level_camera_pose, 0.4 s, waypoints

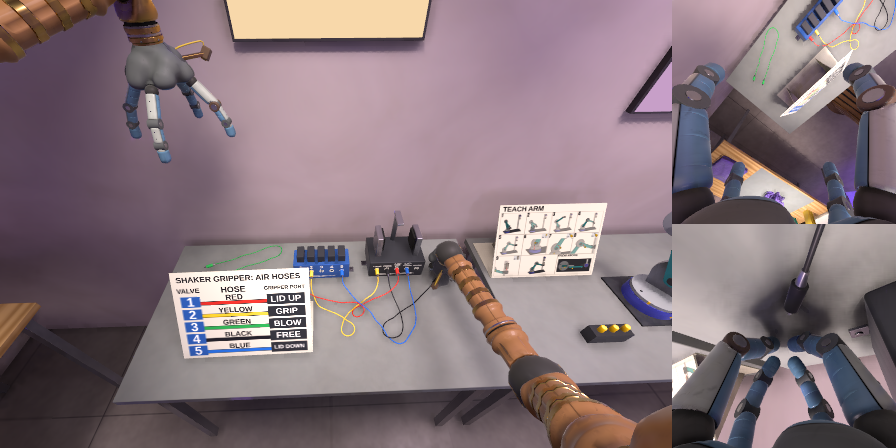R 457 934 722, 32 82 47, -26 -41 88, 24, tips 0 -22 179, 21 -1 179, 0 21 179, -21 0 179. L -361 306 631, 0 100 0, 100 0 4, 195, tips 0 110 179, 110 0 179, 0 -110 179, -110 0 179. Base. Camera 963, 0 70 72, 100 0 0
R614733431532582547474459588024t500500500i500500500m500500500r500500500 L410576408500600500600500504195t500500500i500500500m500500500r500500500 B500500500

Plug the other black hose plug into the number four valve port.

R614733430532582547474460588023i501500500 B501499500
